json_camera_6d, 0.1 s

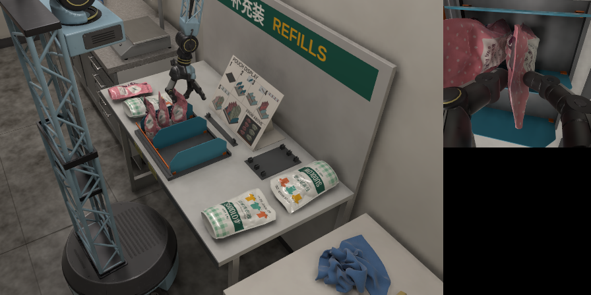R -197 -228 1945, -18 81 56, 84 -17 51, 15, tips 0 -21 176, 30 117 163, 0 17 178, -30 115 165. Camera 1301, 0 -75 -66
{"arm": {"position": [-0.197, -0.228, 1.945], "rotation": [-0.509, -0.565, 0.649, 0.842, -0.172, 0.511], "gripper": 0.015, "thumb": [0.000, -0.021, 0.176], "index": [0.030, 0.117, 0.163], "middle": [0.000, 0.017, 0.178], "ring": [-0.030, 0.115, 0.165]}}

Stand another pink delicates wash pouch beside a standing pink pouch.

{"arm": {"position": [-0.198, -0.245, 1.931], "rotation": [-0.509, -0.565, 0.649, 0.842, -0.171, 0.512], "gripper": 0.024, "thumb": [0.000, -0.024, 0.176], "index": [0.030, 0.125, 0.157], "middle": [0.000, 0.022, 0.178], "ring": [-0.030, 0.124, 0.157]}}
